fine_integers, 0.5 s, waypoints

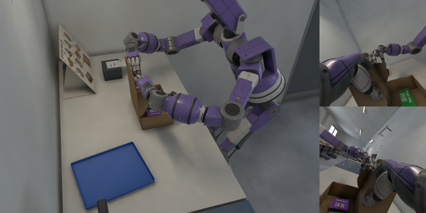R 548 -59 214, -2 65 -76, 24 74 63, 75, tips 16 2 125, 21 92 125, 4 92 125, -13 92 121. L 544 76 214, 2 -65 -76, -28 73 -63, 76, tips 16 -1 125, 21 -92 125, 4 -92 125, -12 -92 122. Base. Camera 758 1210 1063, -19 -74 -64, -97 25 0
54844,-5929,21434,-3273,-28323,-10474,7483,1624,187,12463,2072,9168,12515,415,9173,12505,-1283,9225,12139,54450,7641,21431,4101,-28396,10581,7579,1629,-106,12489,2086,-9180,12527,423,-9191,12517,-1205,-9235,12152,0,0,0

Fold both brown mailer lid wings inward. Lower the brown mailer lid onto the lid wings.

54896,-5816,21445,-3232,-28352,-10570,7345,1593,354,12466,2069,9184,12514,418,9190,12506,-1202,9309,12141,54513,7421,21335,4101,-28406,10646,7557,1534,-122,12375,2082,-9202,12526,424,-9249,12517,-1202,-9285,12151,9,19,-2
